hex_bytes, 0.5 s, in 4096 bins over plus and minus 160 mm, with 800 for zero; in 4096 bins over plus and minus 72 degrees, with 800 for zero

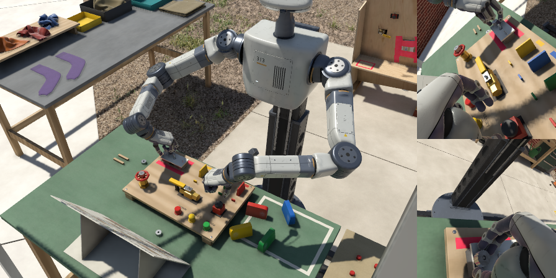R -213 1088 1186, 0 100 0, 94 0 34, 25, tips 15 27 124, 24 67 126, 6 67 125, -10 40 66, -21 39 59. L 7 1021 898, -1 100 0, 82 1 -57, 41, tips 15 -19 124, 24 -75 126, 7 -74 125, -10 -40 66, -22 -39 60. Base. Camera 2013, -2 65 76, 100 3 0

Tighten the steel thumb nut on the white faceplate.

8007FC7FC800800800DAF7FF8588008027C87F78007C2801800800800800800800800800800800800800933800800800800800800800800800800800800800800800800800800
